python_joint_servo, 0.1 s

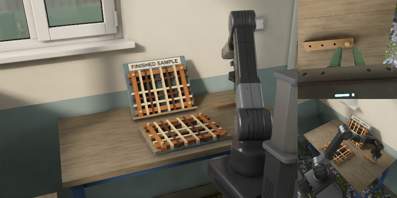R joints 22 48 67 0 65 -22, 585 -281 875, 0 0 -100, 0 -100 0, 27. Torso joints 389. Base. Camera -788 621 1481, 90 -25 -36, -29 -95 -6
arm.servo_j([0.381, 0.834, 1.170, -0.001, 1.136, -0.382])
arm.gripper.move(0.027)
torso.move(0.389)
base.move(0.000, 0.000, 0.000)

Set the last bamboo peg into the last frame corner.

arm.servo_j([0.382, 0.860, 1.185, -0.001, 1.094, -0.382])
